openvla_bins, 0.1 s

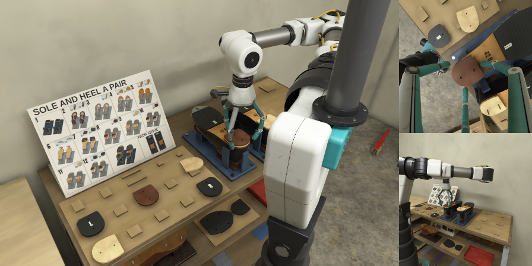R 127 14 1077, 1 78 63, 47 -56 68, 88, tips 0 -50 199, 44 25 199, -44 25 200. Base. Camera 823, 0 -78 -62

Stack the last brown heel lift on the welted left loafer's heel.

119 124 119 128 128 128 130 128 128 128 128 128 128 128 128 128 128 128 128
